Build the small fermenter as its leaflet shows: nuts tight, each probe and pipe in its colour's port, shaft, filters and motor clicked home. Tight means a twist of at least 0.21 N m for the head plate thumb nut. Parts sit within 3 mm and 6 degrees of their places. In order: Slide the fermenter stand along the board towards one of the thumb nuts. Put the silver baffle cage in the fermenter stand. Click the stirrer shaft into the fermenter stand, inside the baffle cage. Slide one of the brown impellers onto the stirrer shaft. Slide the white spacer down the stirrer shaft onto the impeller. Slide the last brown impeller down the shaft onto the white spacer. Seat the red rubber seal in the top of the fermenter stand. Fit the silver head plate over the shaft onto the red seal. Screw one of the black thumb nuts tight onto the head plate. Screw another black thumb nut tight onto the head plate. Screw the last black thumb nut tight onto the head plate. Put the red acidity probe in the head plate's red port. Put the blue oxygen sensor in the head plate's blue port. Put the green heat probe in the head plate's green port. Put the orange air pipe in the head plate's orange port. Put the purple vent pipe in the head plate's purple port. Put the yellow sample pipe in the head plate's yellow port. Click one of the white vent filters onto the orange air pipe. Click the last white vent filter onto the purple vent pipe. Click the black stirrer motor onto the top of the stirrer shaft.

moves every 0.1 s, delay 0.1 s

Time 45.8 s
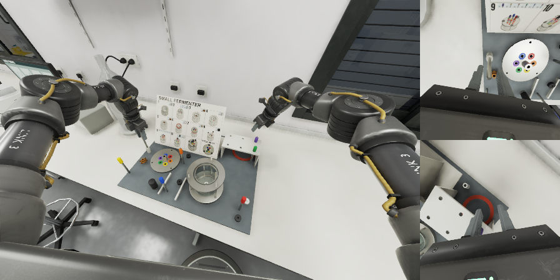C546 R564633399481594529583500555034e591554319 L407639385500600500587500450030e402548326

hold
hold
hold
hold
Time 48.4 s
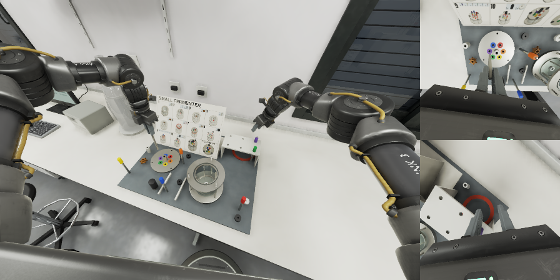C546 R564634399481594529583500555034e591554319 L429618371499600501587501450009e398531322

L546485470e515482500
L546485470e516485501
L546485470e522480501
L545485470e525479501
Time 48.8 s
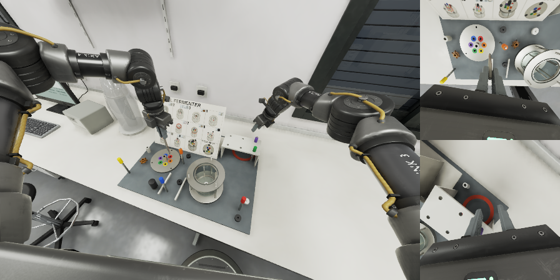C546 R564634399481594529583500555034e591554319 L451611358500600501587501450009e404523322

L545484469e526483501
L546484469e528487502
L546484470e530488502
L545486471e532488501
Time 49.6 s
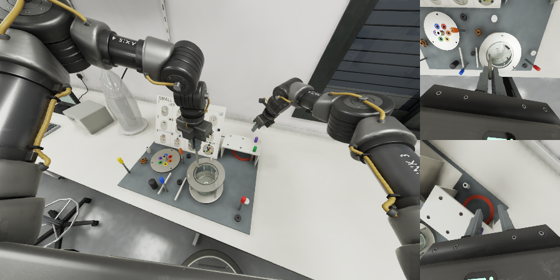C546 R564634399481594529583500555034e591554320 L490603333499600500587501450009e431513324

L516548489
L507551495500500499500
L501542498e507528509
L499530499
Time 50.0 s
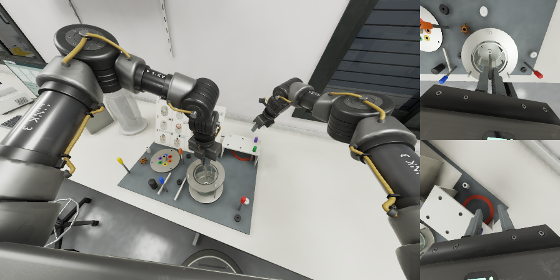C546 R564634399481594529583500555034e591554319 L497623329500600499587500450009e440526329

L499514499
hold
L500499500
hold
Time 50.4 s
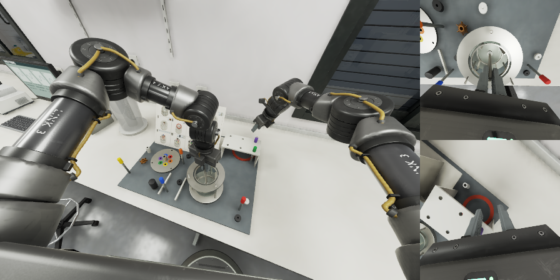C546 R564634399481594529583500555034e591554320 L496629329500600500587500450009e442532331

hold
hold
hold
L500503500
L500506500
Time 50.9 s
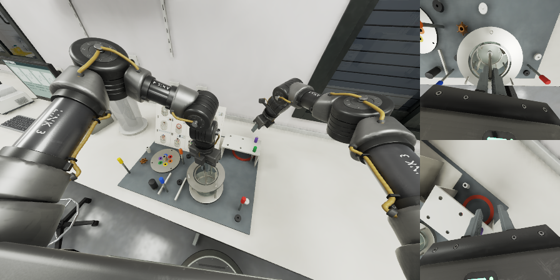C546 R564634399481594529583500555034e591554319 L496629329500600500587500450009e442531331

L500508500
L500507500
L500506500
L500505500
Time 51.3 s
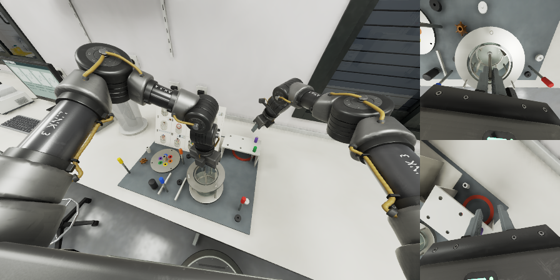C546 R564634399481594529583500555034e591554319 L496632329500600500587500450009e442534331

hold
hold
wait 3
L500502500
L500504500
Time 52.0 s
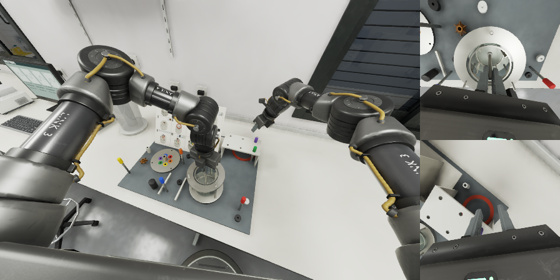C546 R564634399481594529583500555034e591554319 L496633329500600500587500450009e442535332

L500505499
L500505499
L500505499
L501505499
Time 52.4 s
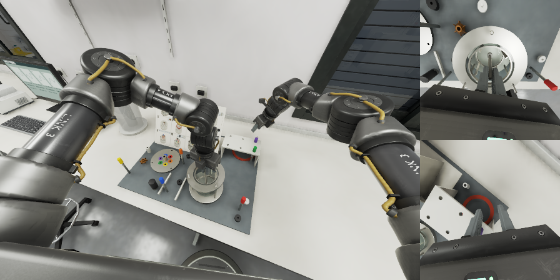C546 R564634399481594529583500555034e591554319 L496635329500600500587500450009e443536332

hold
hold
hold
hold
hold
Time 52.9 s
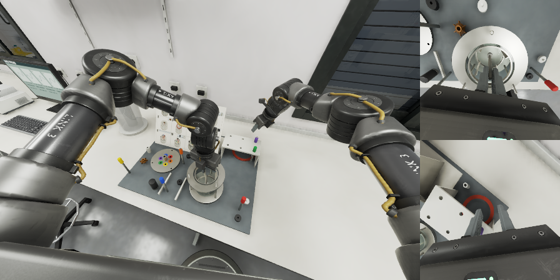C546 R564634399481594529583500555034e591554320 L496635329500600500587500450009e443537332

L501502499
L501499499
hold
hold
hold
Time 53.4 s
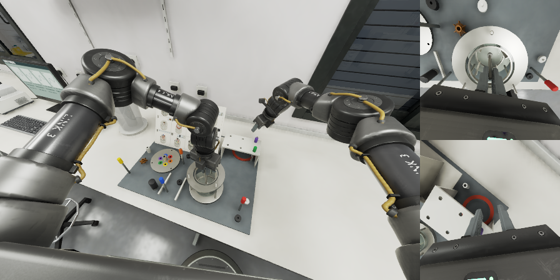C546 R564634399481594529583500555034e591554319 L496635329500600500587500450009e443537332

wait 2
L501500499
L501501499
hold
L500502500500500500517
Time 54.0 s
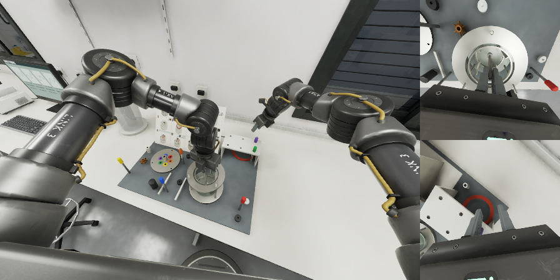C546 R564634399481594529583500555034e591554319 L497635329500600500587500450009e443537332

hold
hold
hold
L500498499
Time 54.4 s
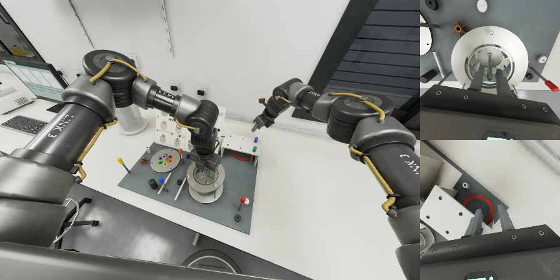C546 R564634399481594529583500555034e591554319 L496636329500600500587500450026e443537332

L500490499
L499480500
L499471501499497500500
L498467504499492500508
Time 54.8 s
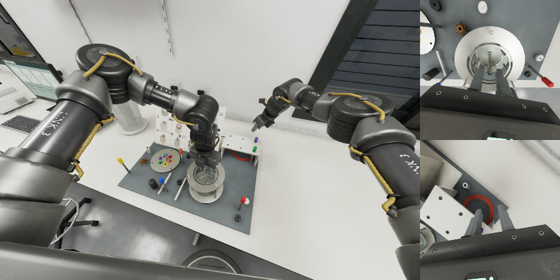C546 R564634399481594529583500555034e591554319 L496630329500600500587500450026e442534332

L491475514499488501500
L484486525498484501500
L480495532497482501500e484498499
L479500533497482501500
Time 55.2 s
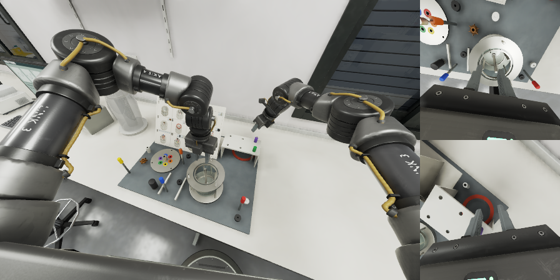C546 R564634399481594529583500555034e590554320 L492621337500600497595500468034e437528330

L481505530498482501500
L485510525498483500500
L488517520498482500500
L490524517498482501500
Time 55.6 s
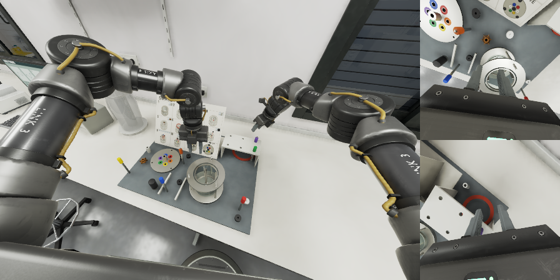C546 R564633399481594529583500555034e591554319 L484623349500600493600499494034e432530331

L492530513498482501500
L494534509498482500500
L495536505498482499500
L496538503499482499500
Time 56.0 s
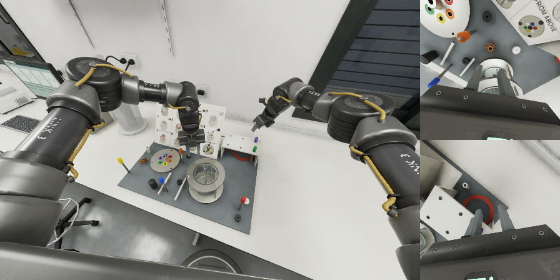C546 R564634399481594529583500555034e591554319 L481637353502599490598500521034e431541332

L497538503499483499500
L498535503498484499500
L499527503499487500500
L500519503500491500500e502512500
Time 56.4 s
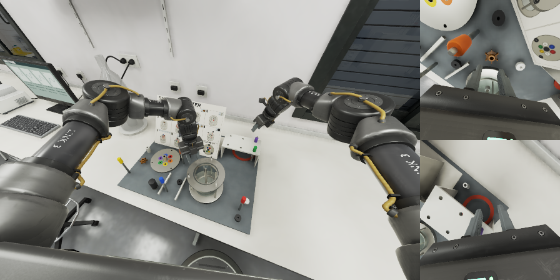C546 R564633399481594529583500555034e591554319 L480651355506599488591500543034e430554334

L501509501
L500503499500499500500
hold
hold
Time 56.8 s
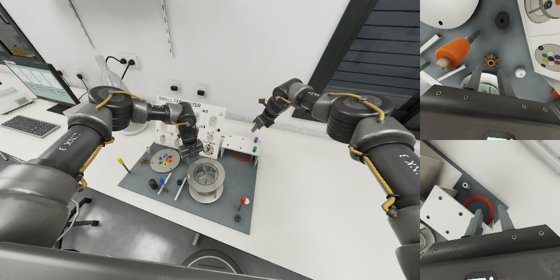C546 R564634399481594529583500555034e591554320 L480656355507599488587500550034e430558334

L500509501
L500519502
L500521501
L500517500
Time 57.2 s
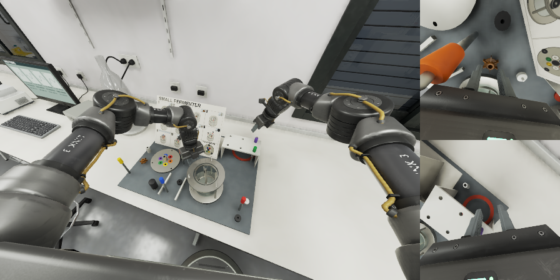C546 R564634399481594529583500555034e591554319 L480662356507599488587500550034e431561333

L500509500
hold
L500500500
L500500500500500500466
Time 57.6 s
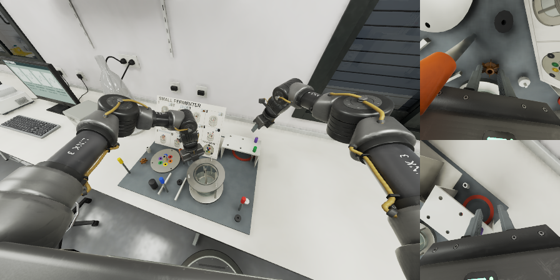C546 R564634399481594529583500555034e591554319 L480665356507599488587500550034e432564333

hold
hold
hold
hold
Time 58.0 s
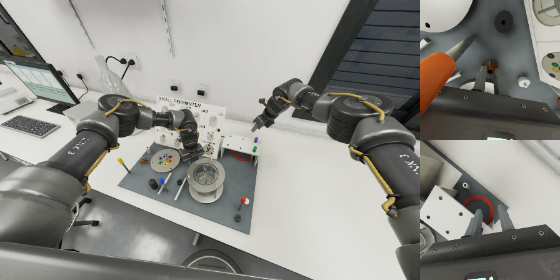C546 R564634399481594529583500555034e591554319 L480665356507599488587500550017e432564333

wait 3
L500498499
L500488499
L500477500
L500471500
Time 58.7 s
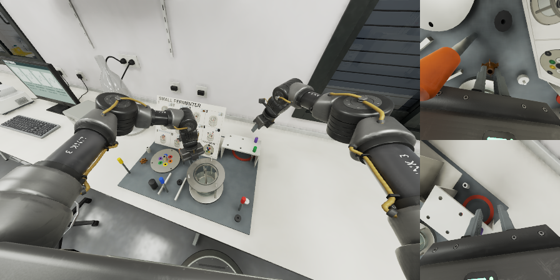C546 R564634399481594529583500555034e591554319 L480662356507599488587500550017e432563333

L500471500
L500481500
hold
hold
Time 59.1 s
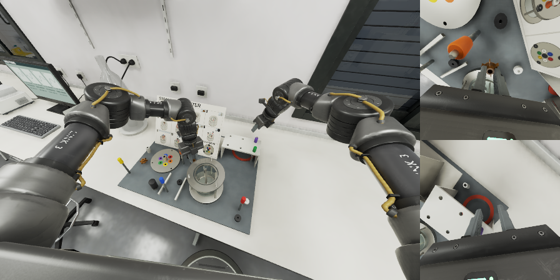C546 R564634399481594529583500555034e591554320 L480652356507599488587500550017e429556334

hold
hold
hold
L500490499500502500500
L500478499500505500500
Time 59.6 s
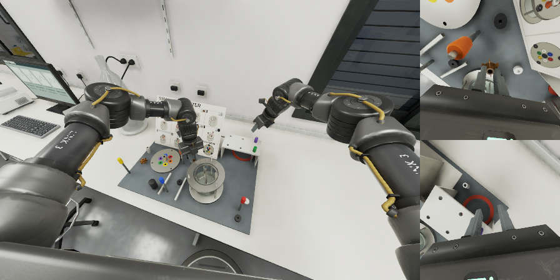C546 R564634399481594529583500555034e591554319 L480652356507599488587500550017e430556333

L499465500500508500500
L499455500500510500500e498464497
L499450499500512500500
L501449496499513500500
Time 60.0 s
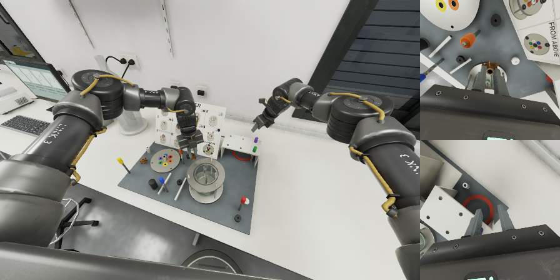C546 R564634399481594529583500555034e591554319 L480638356506599488592500540017e428545333

L507451490499514500500
L513458481499515500500e510461492
L519478469500515500500e513472494
L524496459500513500500e513487497
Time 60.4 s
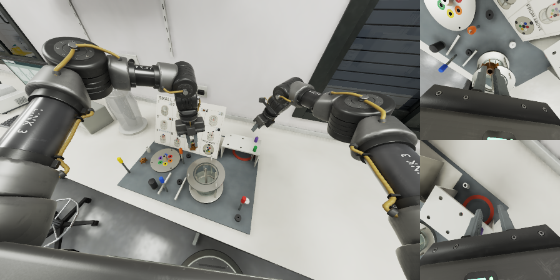C546 R564633399481594529583500555034e591554319 L482618352503599487598500520017e430529330

L526507455500512500500e516502501
L525507459499511500500e518505502
L519507469499509500500e517504501
L513506479500507500500e513502500
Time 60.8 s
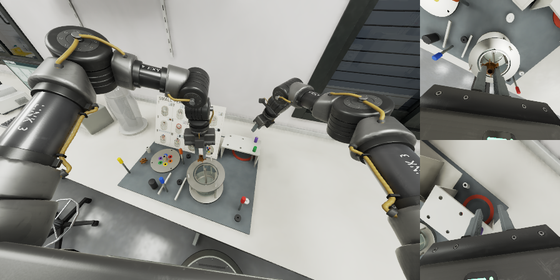C546 R564634399481594529583500555034e591554320 L492618336500599487600500504017e437527330

L507503489
hold
L500500499
hold
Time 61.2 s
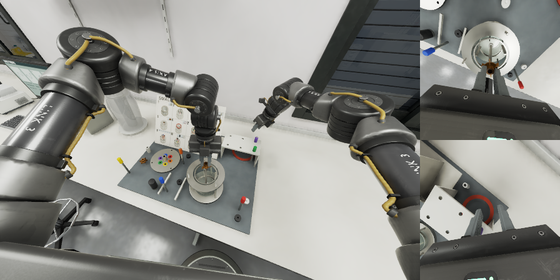C546 R564633399481594529583500555034e591554320 L497620329499599487600500496017e440527330

hold
hold
L499504500
L499507500500499500500
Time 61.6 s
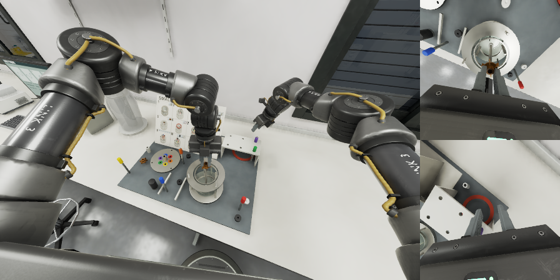C546 R564633399481594529583500555034e591554319 L497620329499599487600500496017e440527330

L499508501
L500507501
L500506500
L500505499
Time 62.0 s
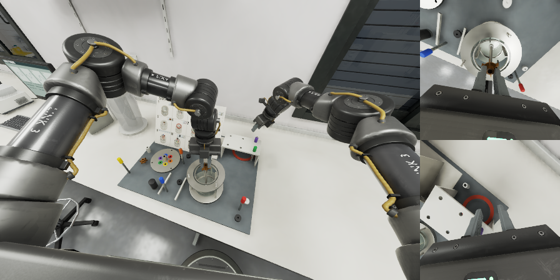C546 R564633399481594529583500555034e591554319 L496623329499599486600500497017e441529330

L500503499
hold
hold
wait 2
L501512500
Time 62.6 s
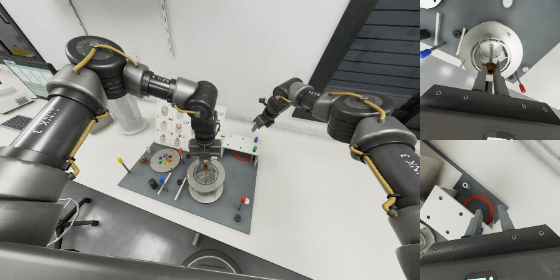C546 R564633399481594529583500555034e591554319 L496624329499599486600500497017e441531331

L501524500
L501532501
L500535501
L500536501
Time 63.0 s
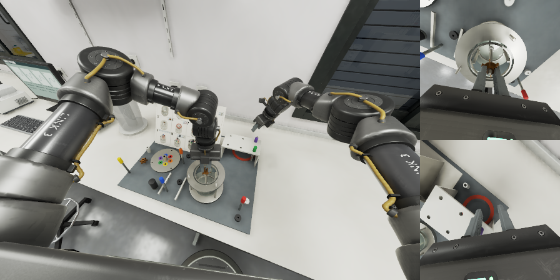C546 R564633399481594529583500555034e591554320 L497633329499599486600500497017e442537332

L500534501
L500526501
L500515501500500499515e503508500
L500507501500500500512e500501501
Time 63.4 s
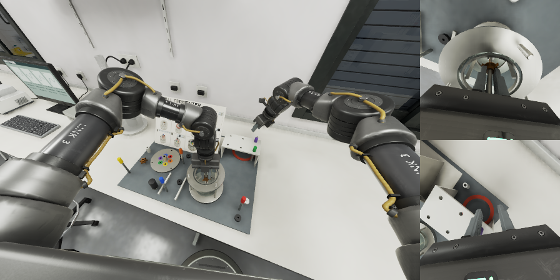C546 R564633399481594529583500555034e591554320 L496646329499599486600500497017e444547334

hold
L500500501501500500500
hold
hold
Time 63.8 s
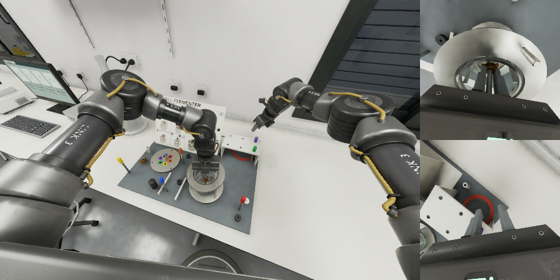C546 R564633399481594529583500555034e591554320 L496648329499599486600500497017e444548334

hold
hold
hold
hold
L499490499
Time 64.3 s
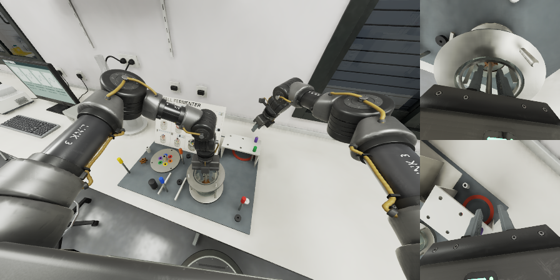C546 R564633399481594529583500555034e591554319 L496648329500599486600500497029e444548333

L499478499
L500467500
L501461499
L501456499
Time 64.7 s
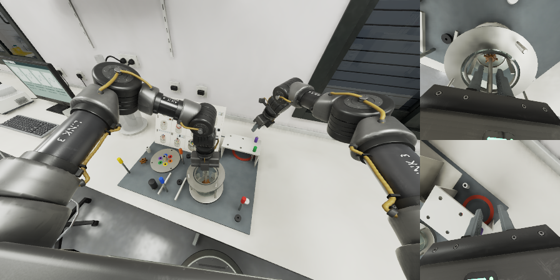C546 R564634399481594529583500555034e591554319 L496642329500599486600500497029e443542333

L498457498500500500500
L481465495501500500500e477472494
L463475493503500500500e462476493
L452481491503500500500e453481492
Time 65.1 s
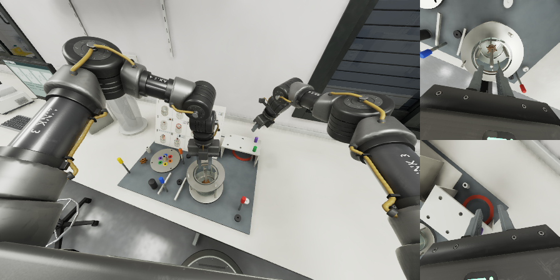C546 R564634399481594529583500555034e590554319 L495624328500599487600500497029e437529331

L450484490503500500505e451486490
L450484490503500500500e450486486
L450485489503500500500e449487482
L450484489503500500500e449489479
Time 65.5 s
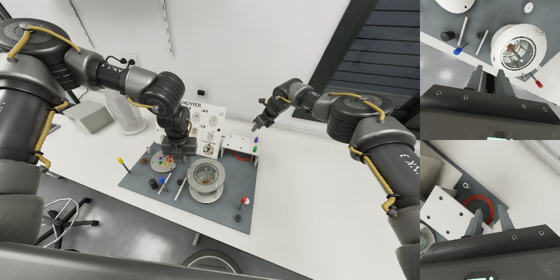C546 R565634399481594529583500555034e591554319 L473615324500600493600499497034e417522326

L449483490502500501500e448490476
L449483490502500501500e449490472
L452486491503500500500e453492469
L462489492e463490471
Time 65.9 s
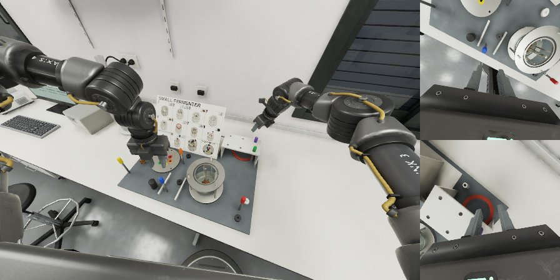C546 R564634399481594529583500555034e591554319 L452608319500600497600500497034e394518315

L474492494501500501500e478489478
L488495497e491492489
hold
hold
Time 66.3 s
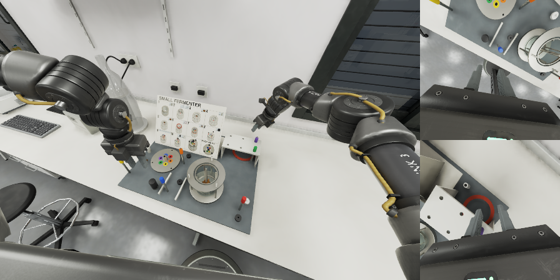C546 R565633399481594529583500555034e591554320 L440605317500600500600500497034e384514305

hold
hold
hold
hold
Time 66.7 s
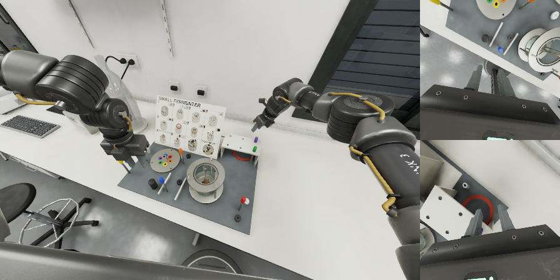C546 R564634399481594529583500555034e591554319 L440605316500600500600500497034e383514305

L500500500
hold
L499500500
hold
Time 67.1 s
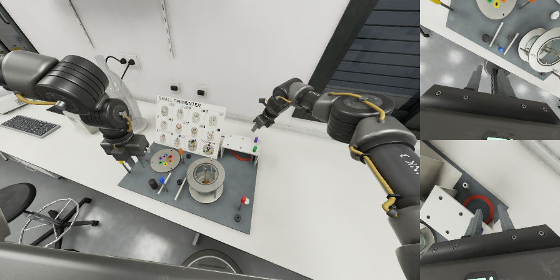C546 R564634399481594529583500555034e591554319 L439605316500600500600500497034e383514305

hold
hold
R502500499 B500500501
L500500499 B500500503
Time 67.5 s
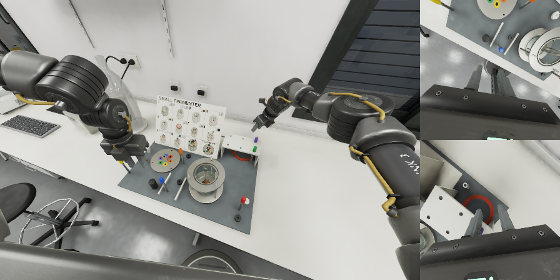C546 R564634399481594529583500555034e591554320 L439605316500600500600500497034e383514305

R502500499 L499500499500499500500 B500500504
R502499499500501500500 L497500498 B500500506
R505499498 L497500498 B500500507
R506500497500501500500 L497500498 B500500508
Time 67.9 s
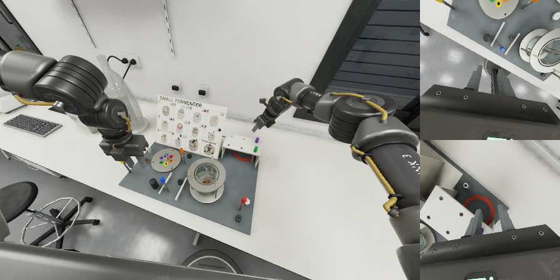C546 R565634398481594529584500555034e592554319 L439605316500600500600500498034e382514305

R509500496500501500500 L498500499500499500500 B500500509
R510500496500502500500 L499499499 B501500511
R511500495 L498499499 B501500512
R513500494500502500500 L498500499 B500500513
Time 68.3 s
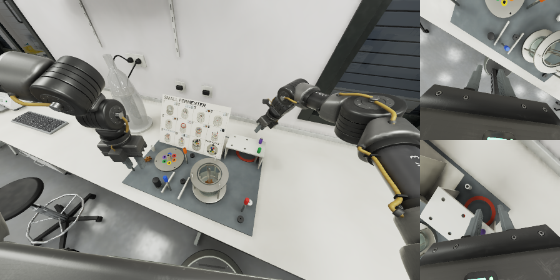C546 R569634397482594529585500553034e596554318 L438605315500600500600500499034e381515304

R515500493500503500500 L498500498500499500500 B500500514
R516499492500503500500 L498500498 B500500515
R517499492499502500500 L498500498 B501500516
R519500491499503500500 L498500499 B501500517
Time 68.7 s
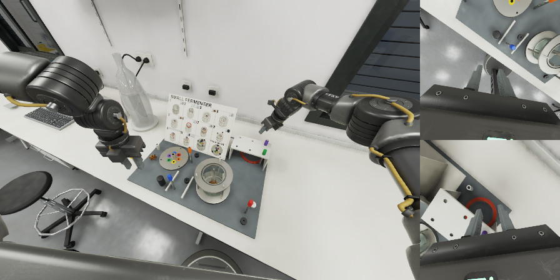C546 R575634394483594530587500550034e603553316 L437605315500600500600500499034e381515303

R519501491500503500500 L498500499 B500500519
R521500490500503500500 L498500499500499500500 B500500519
R522499488500504500500 B501500520
R524499487500504500500 L499499498 B501500521
